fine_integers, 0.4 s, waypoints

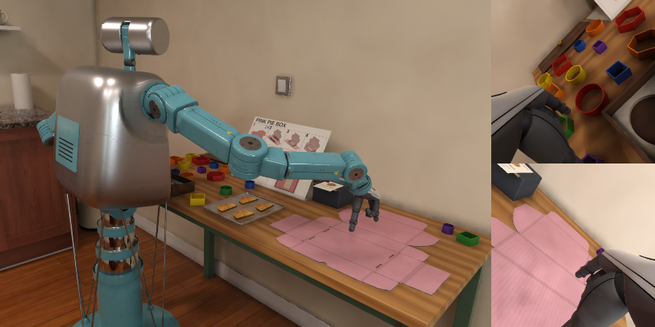R 457 -691 84, 2 -3 -100, 99 -10 2, 72, tips 15 -12 123, 15 106 124, 6 44 75. L 304 368 83, -8 0 -100, -100 0 8, 72, tips 15 12 123, 15 -106 124, 6 -44 75. Base. Camera -552 -1222 562, 66 69 -28, 73 -68 4
45668,-69114,8366,23034,20811,-88,7181,1512,-1221,12302,1547,10559,12376,609,4359,7461,30423,36765,8319,21806,-21798,-889,7188,1514,1229,12299,1547,-10555,12378,611,-4363,7463,0,0,0

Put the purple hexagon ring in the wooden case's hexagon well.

49758,-65403,6688,22234,22147,-33,7165,1501,-1190,12311,1554,10563,12409,597,4357,7501,30447,36774,8326,21803,-21797,-881,7168,1516,1196,12310,1553,-10566,12408,599,-4360,7500,1,0,0
